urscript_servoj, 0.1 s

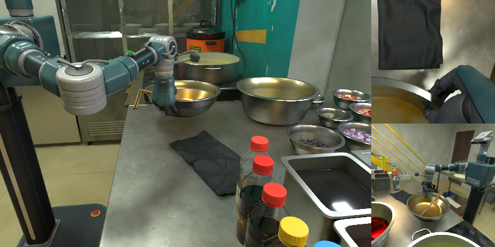R joints 75 45 -73 104 79 -99 161, 529 -117 899, 17 56 -81, -18 -79 -59, 0, tips 17 37 123, 24 50 124, 6 48 122, -10 43 56, -22 42 51. Torso joints 633. Camera 474 -988 1253, 10 90 -43, 99 -12 0
servoj([1.3141, 0.7856, -1.2764, 1.8153, 1.3812, -1.7271, 2.8015])
rq_move(255)
set_thumb([0.017, 0.037, 0.123])
set_index([0.024, 0.050, 0.124])
set_middle([0.006, 0.048, 0.122])
set_ring([-0.010, 0.043, 0.056])
set_little([-0.022, 0.042, 0.051])
set_torso([0.633])

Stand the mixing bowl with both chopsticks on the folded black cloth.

servoj([1.2885, 0.8954, -1.2421, 1.8501, 1.3792, -1.6762, 2.7429])
set_thumb([0.019, 0.070, 0.106])
set_index([0.018, 0.033, 0.114])
set_middle([0.005, 0.034, 0.114])
set_little([-0.021, 0.041, 0.051])
